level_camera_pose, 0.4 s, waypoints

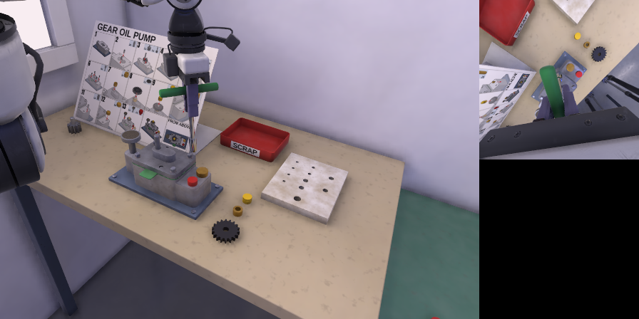R -77 310 608, 4 100 -1, 39 -2 -92, 16. Base. Camera 517, 4 58 81, 100 -7 0
R481577402504600499539498408016 B500500500

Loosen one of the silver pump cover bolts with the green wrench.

R481577402502600497468498405000
